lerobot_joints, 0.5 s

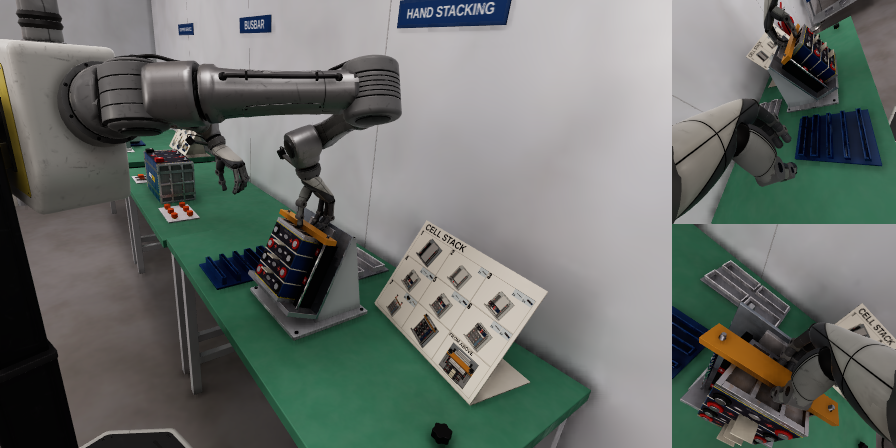R joints 81 64 -93 109 -111 63 -95, 542 -217 263, -29 10 -95, 92 -26 -31, 31, tips 15 27 134, 25 74 135, 7 74 136, -12 74 131. L joints 46 59 -51 110 86 -56 -24, 601 200 252, -1 0 -100, -27 96 0, 32, tips 15 -26 134, 25 -75 135, 6 -75 135, -12 -75 132. Torso joints 883. Base. Camera -228 -895 682, 74 56 -38, 62 -78 7
{"right_j1.pos": 80.9, "right_j2.pos": 64.4, "right_j3.pos": -93.4, "right_j4.pos": 108.6, "right_j5.pos": -111.3, "right_j6.pos": 63.4, "right_j7.pos": -95.1, "right_grip.pos": 30, "right_thumb_x.pos": 14.6, "right_thumb_y.pos": 26.7, "right_thumb_z.pos": 134.1, "right_index_x.pos": 24.6, "right_index_y.pos": 73.5, "right_index_z.pos": 135.5, "right_middle_x.pos": 6.6, "right_middle_y.pos": 73.6, "right_middle_z.pos": 135.5, "right_ring_x.pos": -11.9, "right_ring_y.pos": 73.7, "right_ring_z.pos": 131.0, "left_j1.pos": 45.6, "left_j2.pos": 59.2, "left_j3.pos": -51.3, "left_j4.pos": 109.8, "left_j5.pos": 86.0, "left_j6.pos": -56.4, "left_j7.pos": -23.9, "left_grip.pos": 31, "left_thumb_x.pos": 14.6, "left_thumb_y.pos": -26.4, "left_thumb_z.pos": 133.9, "left_index_x.pos": 24.8, "left_index_y.pos": -75.0, "left_index_z.pos": 135.3, "left_middle_x.pos": 6.4, "left_middle_y.pos": -74.9, "left_middle_z.pos": 135.2, "left_ring_x.pos": -11.8, "left_ring_y.pos": -75.3, "left_ring_z.pos": 131.6, "t1.pos": 882.6, "forward.pos": 0.0, "left.pos": 0.0, "turn_left.pos": 0.0}

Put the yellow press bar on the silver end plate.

{"right_j1.pos": 80.8, "right_j2.pos": 64.4, "right_j3.pos": -93.5, "right_j4.pos": 109.4, "right_j5.pos": -112.4, "right_j6.pos": 63.4, "right_j7.pos": -94.1, "right_grip.pos": 17, "right_thumb_x.pos": 14.7, "right_thumb_y.pos": 25.7, "right_thumb_z.pos": 133.8, "right_index_x.pos": 24.6, "right_index_y.pos": 74.6, "right_index_z.pos": 135.5, "right_middle_x.pos": 6.6, "right_middle_y.pos": 74.7, "right_middle_z.pos": 135.5, "right_ring_x.pos": -11.9, "right_ring_y.pos": 74.9, "right_ring_z.pos": 131.1, "left_j1.pos": 45.6, "left_j2.pos": 59.2, "left_j3.pos": -51.3, "left_j4.pos": 109.9, "left_j5.pos": 86.0, "left_j6.pos": -56.4, "left_j7.pos": -23.9, "left_grip.pos": 31, "left_thumb_x.pos": 14.3, "left_thumb_y.pos": -26.1, "left_thumb_z.pos": 134.2, "left_index_x.pos": 24.8, "left_index_y.pos": -74.4, "left_index_z.pos": 134.6, "left_middle_x.pos": 6.4, "left_middle_y.pos": -74.8, "left_middle_z.pos": 135.0, "left_ring_x.pos": -11.7, "left_ring_y.pos": -75.4, "left_ring_z.pos": 131.6, "t1.pos": 882.6, "forward.pos": 0.0, "left.pos": -0.1, "turn_left.pos": 0.0}
